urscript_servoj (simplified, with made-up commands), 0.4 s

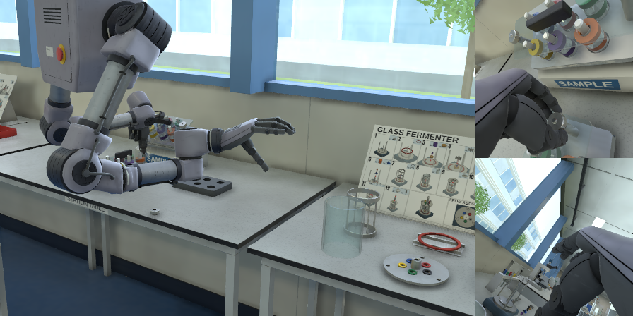R joints -39 7 126 -97 -50 101, 323 -378 1103, 61 -61 -50, 35 -35 87, 96, tips 15 -12 123, 26 105 124, 5 106 125, -16 106 122, -40 102 103. L joints -9 19 108 -16 -84 69, 387 451 910, 0 0 -100, -44 -90 0, 24, tips 15 -26 125, 22 -65 126, 5 -65 125, -11 -40 66, -27 -38 59. Torso joints 560. Base. Camera -527 -1291 1425, 60 75 -27, 79 -62 3
right: servoj([-0.6826, 0.1217, 2.1943, -1.6890, -0.8780, 1.7550])
right: rq_move(0)
right: set_thumb([0.015, -0.012, 0.123])
right: set_index([0.026, 0.105, 0.124])
right: set_middle([0.005, 0.106, 0.125])
right: set_ring([-0.016, 0.106, 0.122])
right: set_little([-0.040, 0.102, 0.103])
left: servoj([-0.1583, 0.3271, 1.8829, -0.2740, -1.4745, 1.2032])
left: rq_move(192)
left: set_thumb([0.015, -0.026, 0.125])
left: set_index([0.022, -0.065, 0.126])
left: set_middle([0.005, -0.065, 0.125])
left: set_ring([-0.011, -0.040, 0.066])
left: set_little([-0.027, -0.038, 0.059])
set_torso([0.560])
set_base([0.000, 0.000, 0.0000])

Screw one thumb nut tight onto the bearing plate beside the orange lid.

left: rq_move(243)
left: set_thumb([0.018, -0.060, 0.111])
left: set_index([0.020, -0.046, 0.119])
left: set_middle([0.005, -0.049, 0.118])
left: set_ring([-0.011, -0.040, 0.064])
left: set_little([-0.027, -0.038, 0.056])
set_base([0.000, 0.000, 0.0001])
